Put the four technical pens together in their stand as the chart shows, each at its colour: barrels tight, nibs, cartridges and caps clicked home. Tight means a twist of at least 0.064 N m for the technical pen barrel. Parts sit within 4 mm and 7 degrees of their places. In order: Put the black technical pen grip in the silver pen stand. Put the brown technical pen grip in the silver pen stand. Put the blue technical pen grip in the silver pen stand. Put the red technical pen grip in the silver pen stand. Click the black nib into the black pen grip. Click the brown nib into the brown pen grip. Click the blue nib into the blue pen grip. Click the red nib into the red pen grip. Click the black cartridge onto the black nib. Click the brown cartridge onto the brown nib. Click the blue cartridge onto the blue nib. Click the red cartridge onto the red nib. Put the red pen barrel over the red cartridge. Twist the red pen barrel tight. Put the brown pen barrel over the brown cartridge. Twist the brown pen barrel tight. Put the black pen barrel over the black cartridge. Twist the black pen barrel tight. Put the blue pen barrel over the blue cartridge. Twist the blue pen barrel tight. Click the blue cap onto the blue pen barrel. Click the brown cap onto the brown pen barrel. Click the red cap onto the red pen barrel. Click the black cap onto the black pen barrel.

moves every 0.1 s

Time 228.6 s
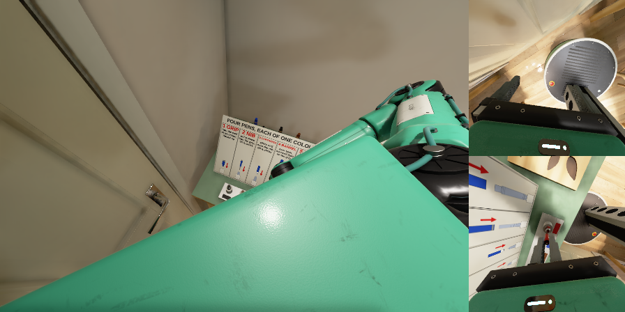C560 R539687307503600500512499401011e614589335 L425747220500600500590500543110e427632149 E474560

R499500498
R499501497
R499503497
R499504497499500500500
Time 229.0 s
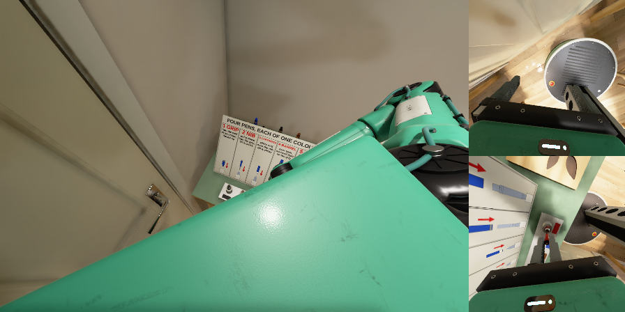C560 R539688307503600500512499401011e614590335 L425747220500600500590500543110e427632149 E474560

R499506498
R500508499
R500509499
R500509499
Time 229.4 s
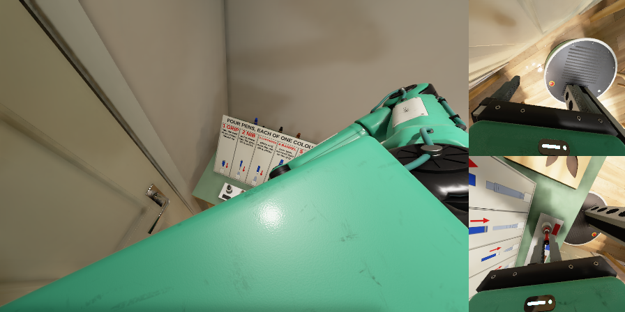C560 R539691306503600499512499401011e613591335 L425747220500600500590500543110e427632149 E474560

R500507499
R500505499
R500503499
hold
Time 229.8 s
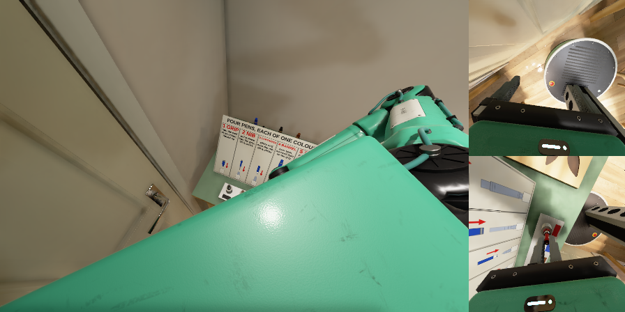C560 R539694306503600499512499401011e612593335 L425747220500600500590500543110e427632149 E474560

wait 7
R500500499
R500501499
R500501499
R500501499
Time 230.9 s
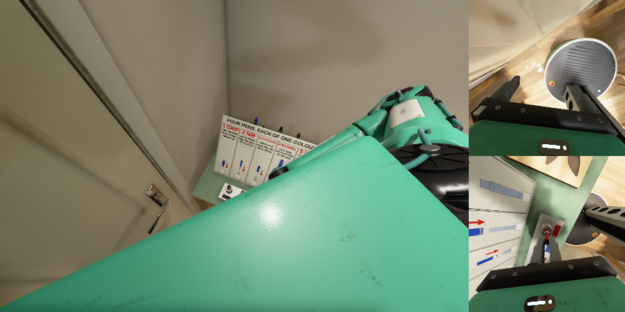C560 R539695306503600499512499401011e612593335 L425747220500600500590500543110e427632149 E474560

R500502499
R500502499
R500503499
R501503499
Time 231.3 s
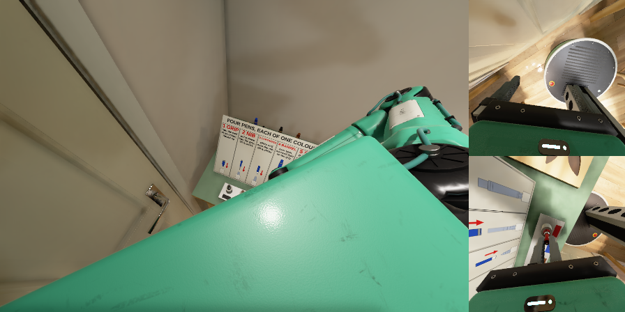C560 R539696306503600499512499401011e611594335 L425747220500600500590500543110e427632149 E474560

R501504499
R500503499
R500503499
R500503499
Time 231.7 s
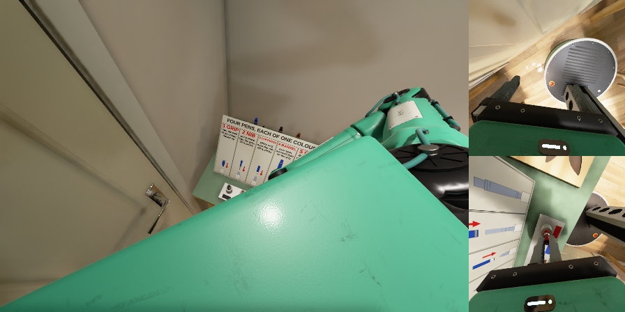C560 R539698306503600499512499401011e611594335 L425747220500600500590500543110e427632149 E474560

R500504499
R500503499
R500503499
R500503499
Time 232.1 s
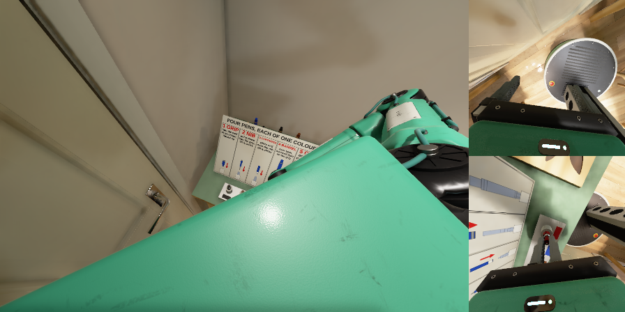C560 R539699306503600499512499401011e610595335 L425747220500600500590500543110e427632149 E474560

R500504499e496501503
R500504499
R500503499
R500502499
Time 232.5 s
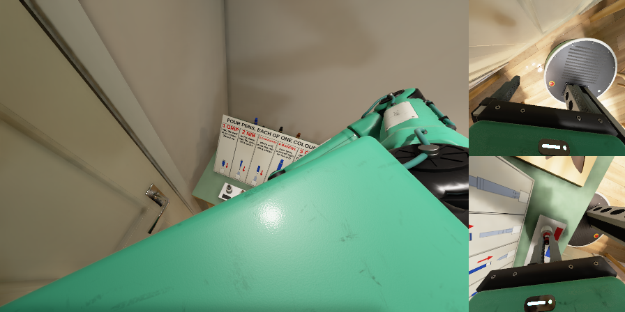C560 R539701306503600499512499401011e609596336 L425747220500600500590500543110e427632148 E474560

R500501499
R500501499
R500502499
R500502499
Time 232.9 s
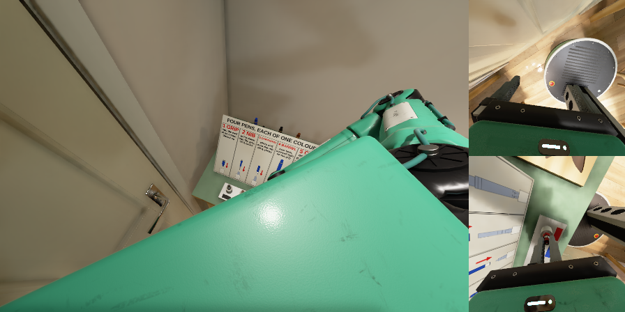C560 R539701306503600499512499401011e609596336 L425747220500600500590500543110e427632149 E474560

R500503499
R500503499
R500499499
hold
hold
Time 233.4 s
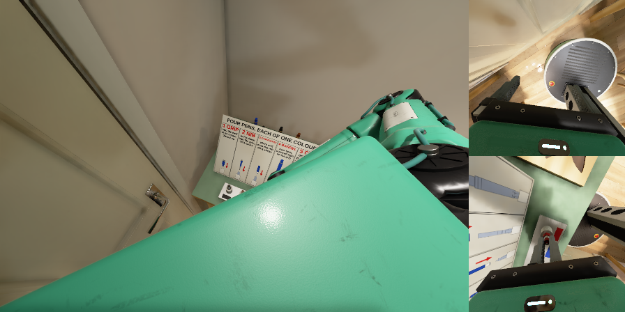C560 R539702306503600499512499401011e609596336 L425747220500600500590500543110e427632148 E474560

hold
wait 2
R500500499501500500517
R500499499
R500494499
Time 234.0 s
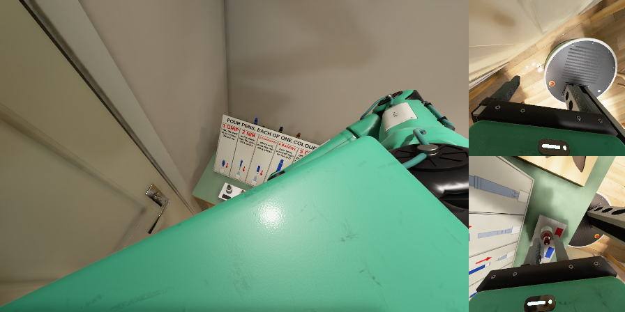C560 R539702306504600500512499401028e609596336 L425747220500600500590500543110e427632148 E474560

R500487500
R500478501
R499471502500498500500
R500463510500496500500
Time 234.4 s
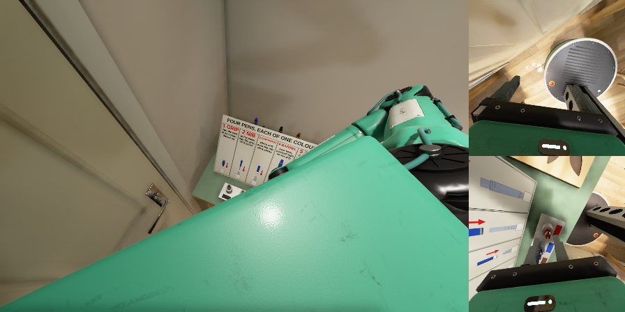C560 R539693307503600500513499401028e612592336 L425747220500600500590500543110e427632148 E474560

R500458520500494500500
R501456528500492500500e515465502
R502457531500490500500e515464501
R502457532500490500500
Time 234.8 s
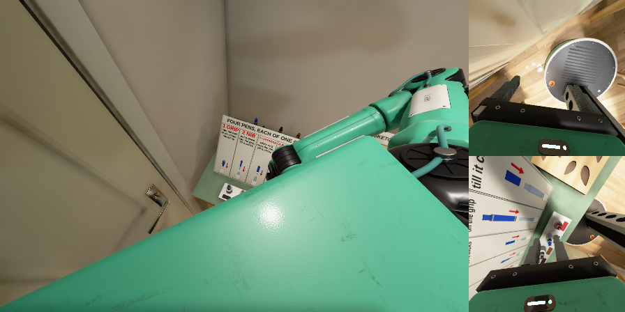C560 R539676318503600500524500403028e618579336 L425747220500600500590500543110e427632149 E474560

R501457532500489501503
R499458534500489501500
R497461537500488500496
R493465540500488500500
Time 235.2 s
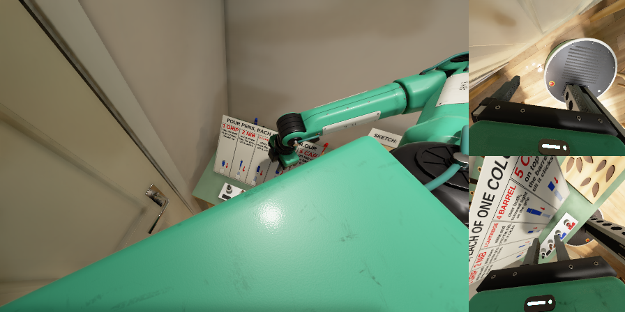C560 R539659333502600500540500408026e623568334 L425747220500600500590500543110e426632149 E474560

R489469543500487500500
R485474545500486500500
R482477546501485499500e483491517
R481482547501484499500e480492519
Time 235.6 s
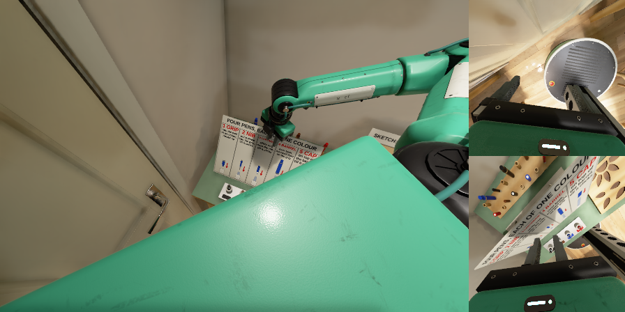C560 R533647352502600501557500418026e620564338 L425747219500600500590500543110e427632149 E474560

R481487547501484500500e478494519
R485492549501484500500
R490496551501483499500
R499501551502483499500
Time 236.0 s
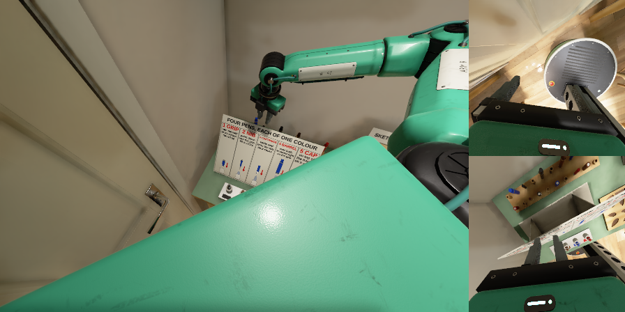C560 R527643373502600502575499434026e611561345 L425746219500600500590500543110e427631148 E474560

R507506550502484499500
R514512548502485499500
R517519546503486499500
R517528541503488499500
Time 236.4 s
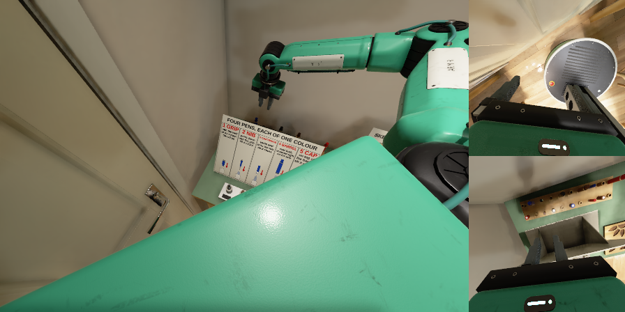C560 R531647391503600504587499450026e607563348 L425746219500600500590500543110e427631148 E474560

R515536536502491499500
R512543528502494499500e483515507
R509548520502496500500e482517507
R508550514
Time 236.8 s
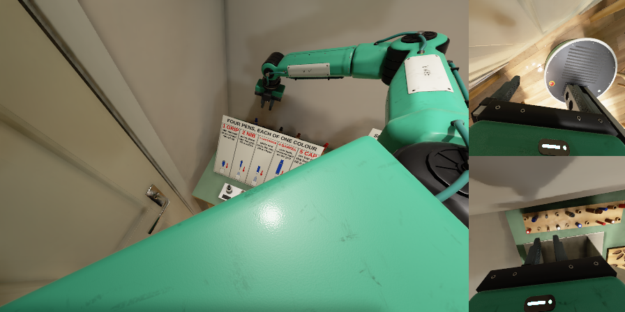C560 R536663406503600506592499461026e600570350 L425747219500600500590500543110e427632148 E474560

R507552510
R505552507
R503553504
R502546501
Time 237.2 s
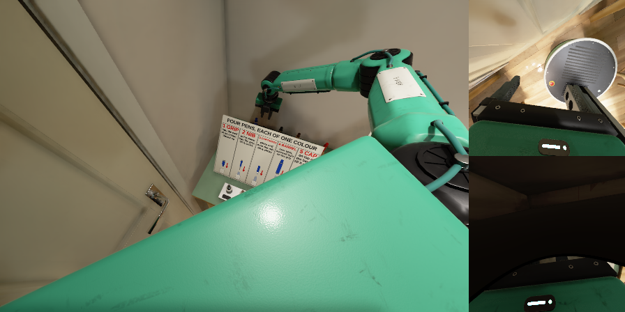C560 R539688411503600507593500462026e592581352 L425746219500600500590500543110e427632148 E474560

R501536500
R500525499
R499517498
R499510498
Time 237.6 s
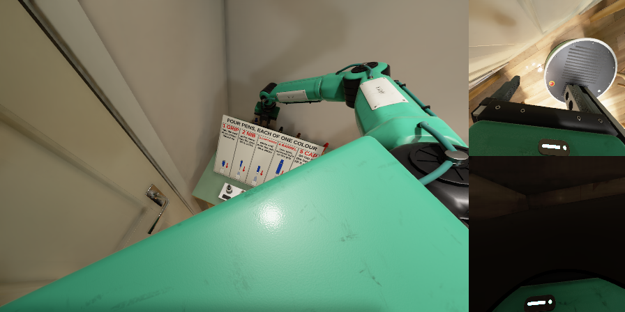C560 R539700411503600507593500462026e586588352 L425747219500600500590500543110e427632148 E474560

R500506498
hold
hold
hold
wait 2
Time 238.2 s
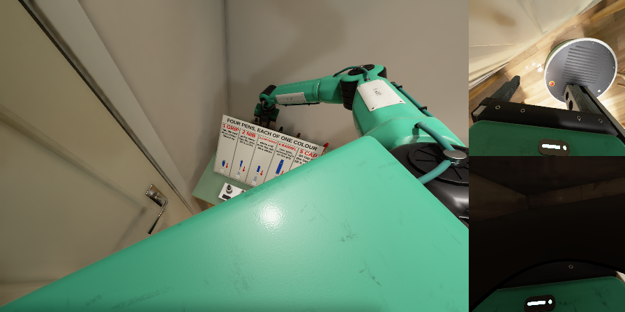C560 R539702411503600507593500462026e586589351 L425747219500600500590500543110e427632148 E474560

R500502500500500499500
R499506500
R498510499
R499512499
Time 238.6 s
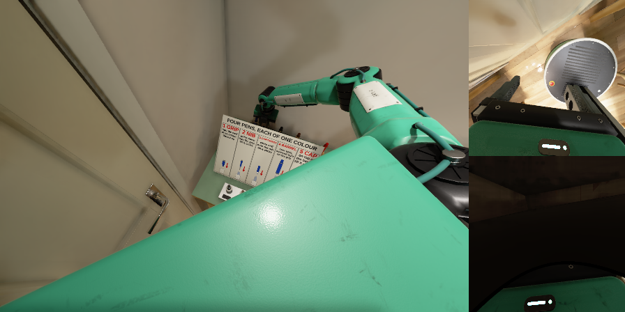C560 R539704411504600507593499462026e584591352 L425747219500600500590500543110e427632148 E474560

R500512499
R500512498
R500509499
R500507499
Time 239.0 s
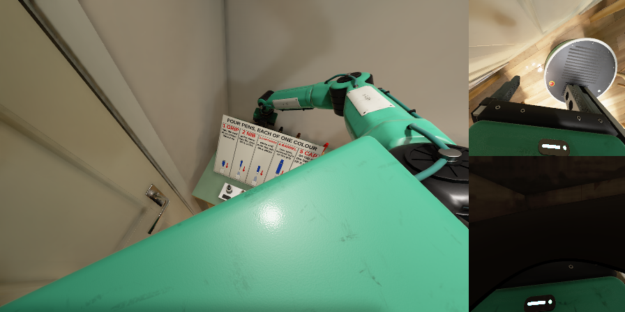C560 R539710411504600507593499462026e581595351 L425747219500600500590500543110e427632148 E474560

R500504499
R500502499
hold
hold
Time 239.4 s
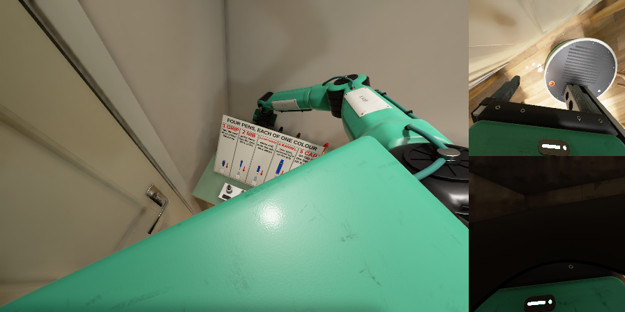C560 R539711411504600507593499462026e580596351 L425747219500600500590500543110e427632148 E474560

R500499499500500500474
hold
hold
R500499499
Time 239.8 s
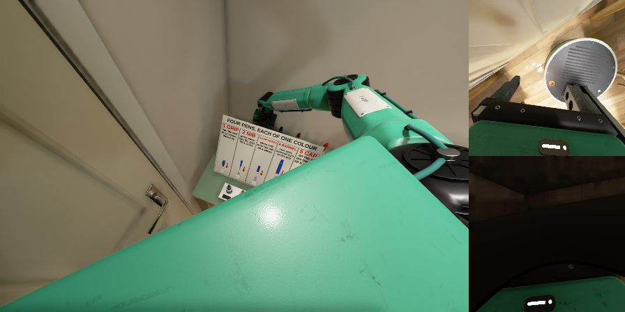C560 R539711411504600507593499462011e579596351 L425747219500600500590500543110e427632148 E474560

hold
hold
hold
hold
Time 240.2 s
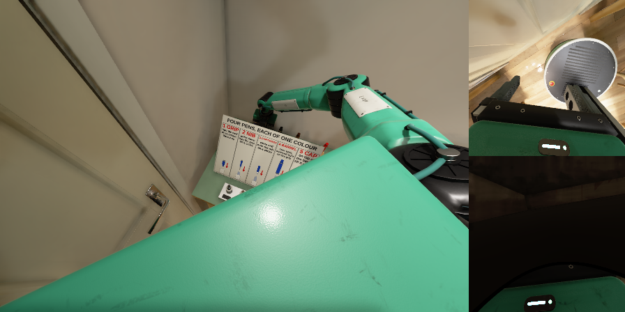C560 R539711412504600507593499462011e579596351 L425747219500600500590500543110e427632148 E474560

hold
hold
hold
R500498499
R500495499
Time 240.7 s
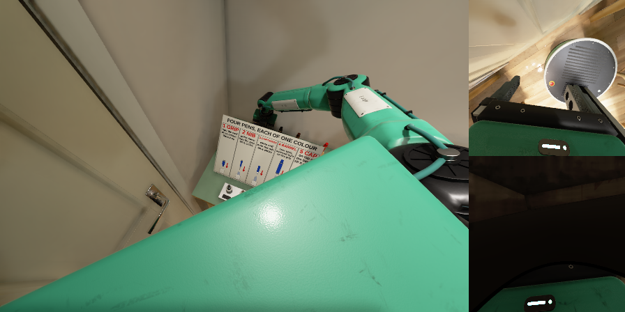C560 R539711411504600507593499462011e580596351 L425747219500600500590500543110e427632148 E474560

R500490499
R501484499
R501477498
R500468498
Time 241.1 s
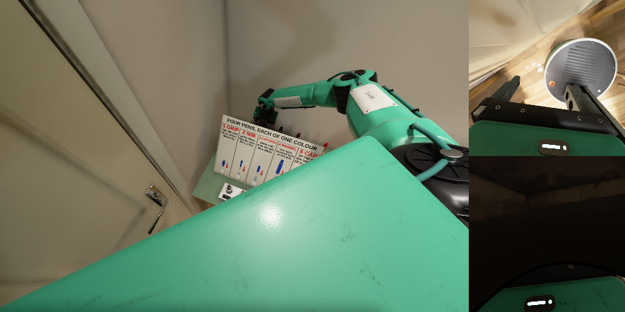C560 R539705411504600507593499462011e583592351 L425747219500600500590500543110e427632148 E474560

R498460498
R497452495e520470503
R497447492e522467501
R496444490
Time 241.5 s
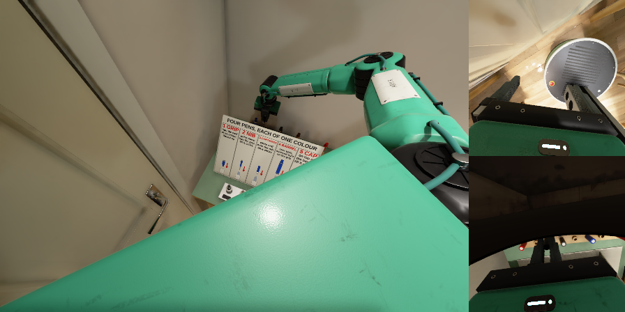C560 R538687410504600508593499462011e592580352 L425747219500600500590500543110e427632148 E474560

R496444490
R495443489
R495444487499501500500
R492446484499503500500
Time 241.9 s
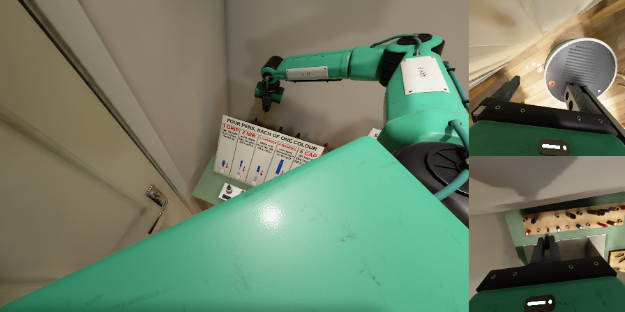C560 R536664406504600507592499462011e601569350 L425747219500600500590500543110e427632148 E474560

R489449480500504500500
R485454473500506500500
R482459466500509500500e506484498
R477467460499511500500e500487501
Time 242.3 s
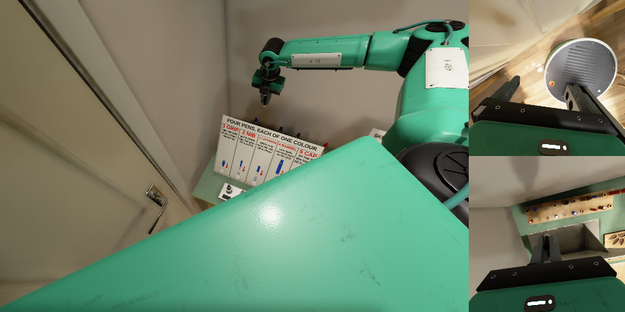C560 R531644395504600508589500454011e606562348 L425747219500600500590500543110e427632148 E474560

R475476455499513500500
R473487452499516500500
R473496451500517500500
R473505452500518500500
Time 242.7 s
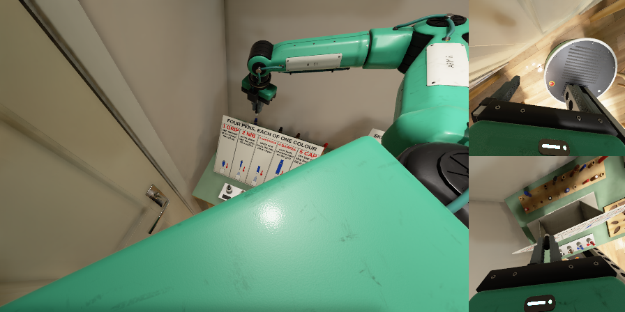C560 R520638377506600506576500435011e604561350 L425747219500600500590500543110e427632149 E474560

R474511454500519500500
R475517456499519500500e477511511
R476521458499519500500e475513511
R478524459500518500500
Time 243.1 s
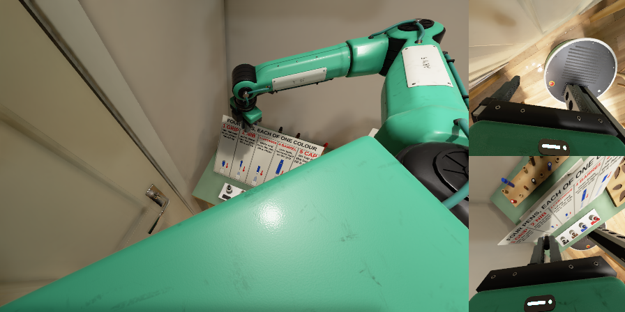C560 R509645358507600504556499417011e595565354 L425747219500600500590500543110e427632148 E474560

R480528458500518500500
R480531459500518501500
R481534461500517501500
R483537463500515500500
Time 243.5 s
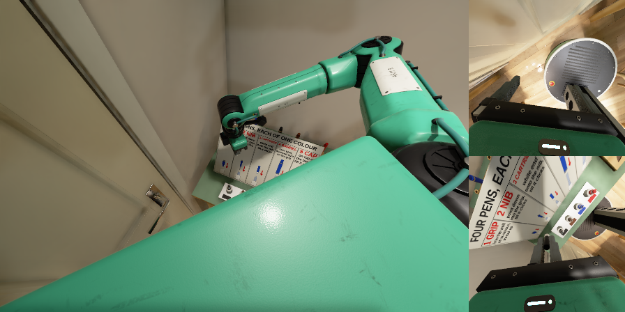C560 R501658342508600502533499406011e584576357 L425747219500600500590500543110e427632148 E474560

R485541466500514500500
R487543470501512500500e475532496
R489545474501510501500e477531494
R492541482500506501500
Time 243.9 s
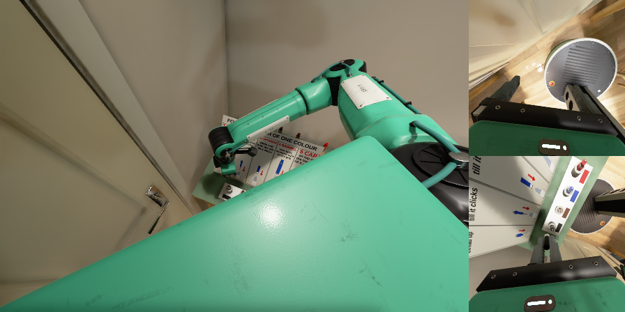C560 R495676329509600501516500401011e573590355 L426747219500600500590500543110e427632148 E474560

R496534489500503501500
R499524495
R500517497500501500500
R501509499
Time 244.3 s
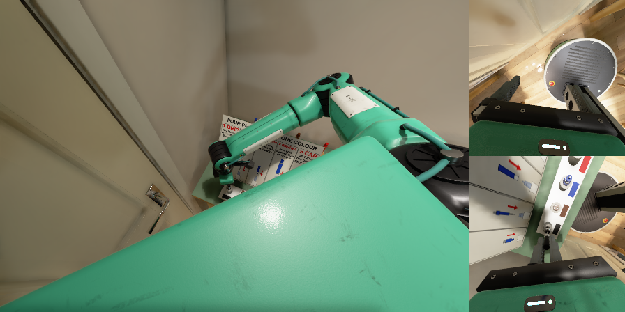C560 R494688326508600500512499401011e570597353 L425747219500600500590500543110e427632148 E474560

R501505499
hold
hold
hold
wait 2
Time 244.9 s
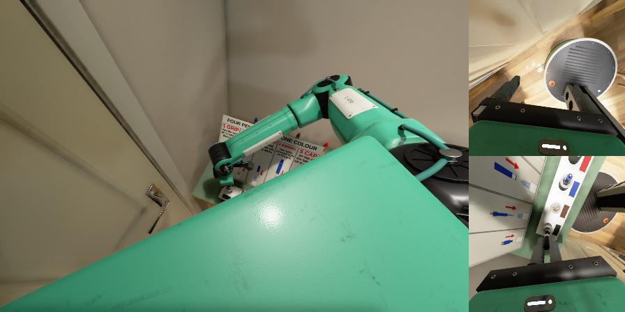C560 R494689326508600500512499401011e570598352 L425747219500600500590500543110e427632148 E474560

hold
hold
R501500500
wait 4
R501500498500500501500
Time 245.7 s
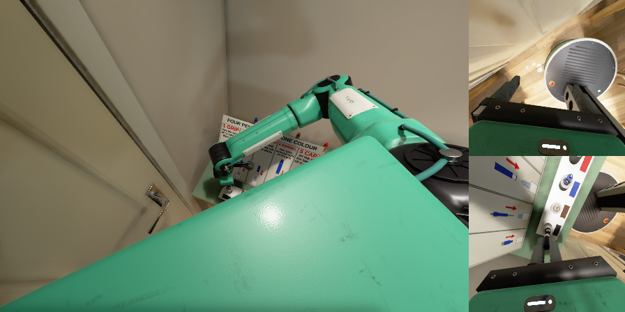C560 R494689327508600500512499401011e570598352 L425747219500600500590500543110e427632148 E474560

R500502498
R500503498
R500502499
R500501499
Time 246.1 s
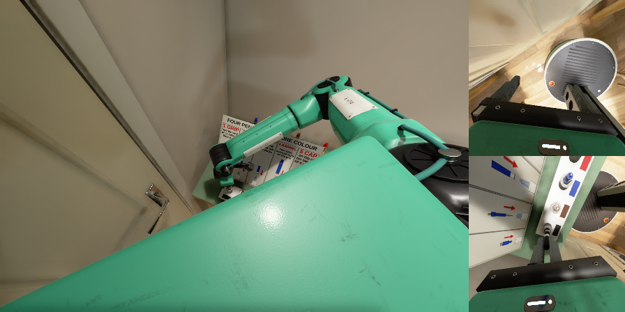C560 R494691326508600500512499401011e570598352 L426747219500600500590500543110e427632148 E474560

R500501499
R501500499
hold
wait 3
R501500499
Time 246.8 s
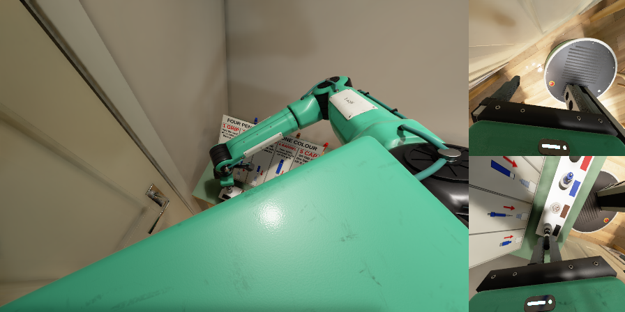C560 R494691326508600500512499401011e570599352 L426747219500600500590500543110e427632148 E474560

R502501499
hold
R501501499
R500501499
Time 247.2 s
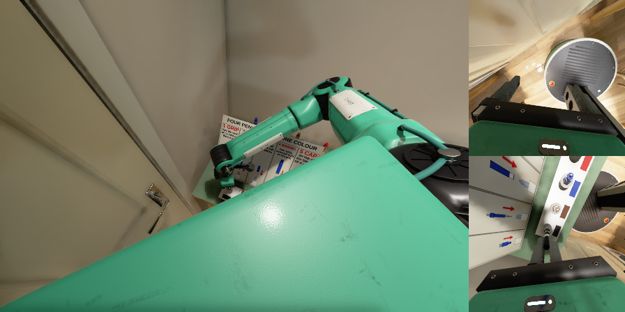C560 R494692326507600500512499401011e571599352 L425747219500600500590500543110e427632148 E474560

R500501499
R500501499
hold
R501502499
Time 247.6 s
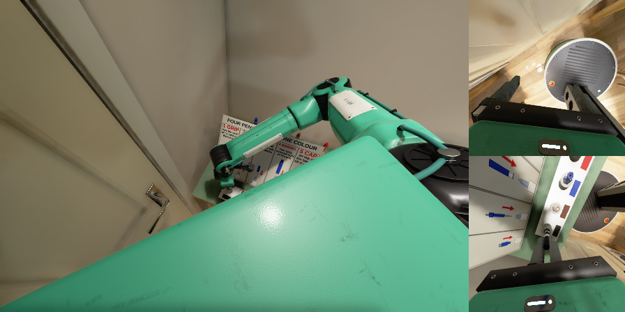C560 R494692326508600500512499401011e570599352 L426747219500600500590500543110e427632148 E474560

hold
R501503499
R501503499
R501504499
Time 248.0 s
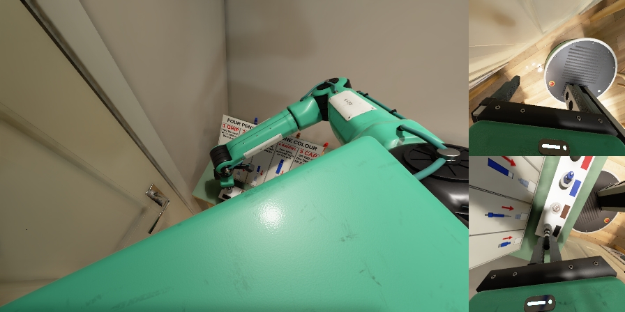C560 R494692326507600500512500401011e570599352 L425747220500600500590500543110e427632148 E474560

R501504499
R501504499
R501504499
R501504499
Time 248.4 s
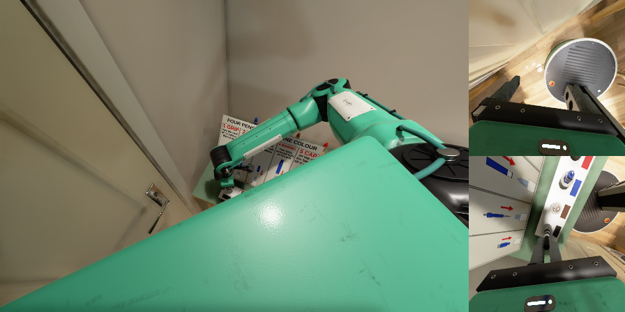C560 R494693326508600500512500401011e570600352 L425747220500600500590500543110e427632148 E474560

R501499499
hold
hold
hold
hold
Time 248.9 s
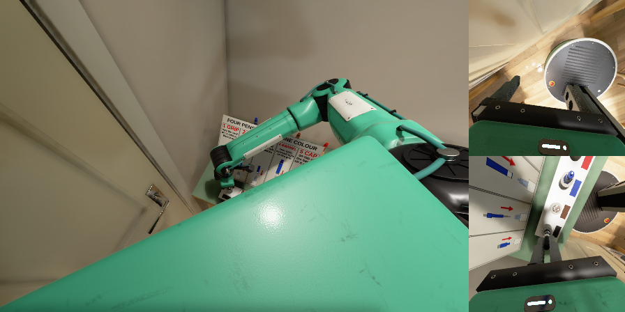C560 R494693326508600500512499401011e570600351 L426747219500600500590500543110e427632148 E474560

hold
R501499499500500500519
hold
R500494499
R500487499
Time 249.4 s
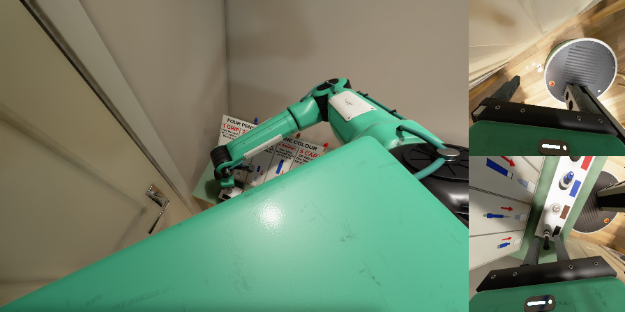C560 R494692326508600500512499401030e570599351 L425747219500600500590500543110e427632148 E474560

R501478500
R502471502
R506463511
R510458520500500501503
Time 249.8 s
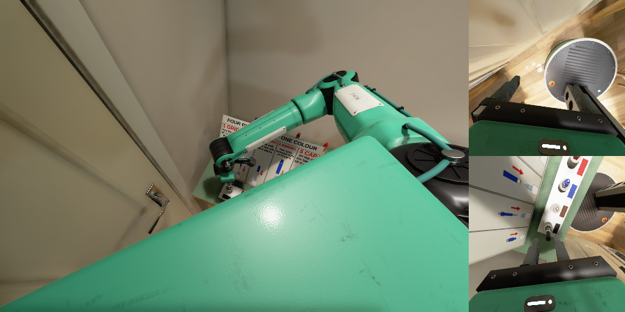C560 R494683327507600500512499401030e574594354 L426747219500600500590500543110e427632148 E474560

R514458528
R515460531500501501495
R516461532500501501500e527469502
R517462532500501501494e527470499
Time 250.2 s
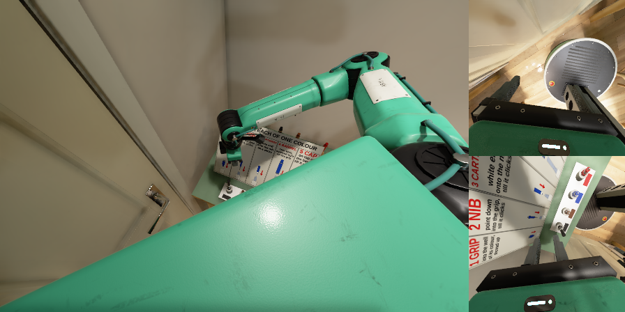C560 R501664341505600500511500401027e585581355 L425747219500600500590500543110e427632148 E474560

R518465533500500502500e528473496
R519468535500500502500
R521472539500501501500
R521475542500501501500
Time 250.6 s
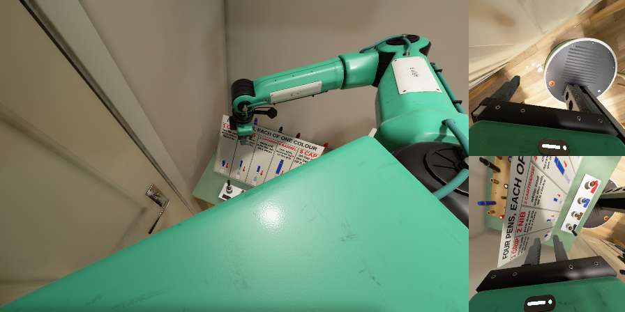C560 R509650356503600500511500401026e597571353 L425747219500600500590500543110e427632148 E474560

R522481544500501502500
R523485544500501502500
R525492544500501501500
R525500545500501501500
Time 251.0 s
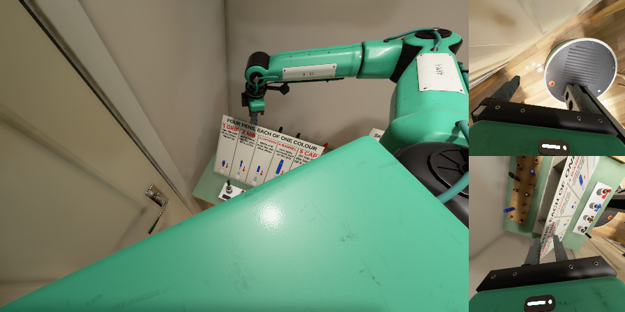C560 R518644375500600500509500400026e605567349 L425747219500600500590500543110e427632148 E474560

R526509543
R525516540500501500500
R521527534e496506502
R516538528501501500500e491510504
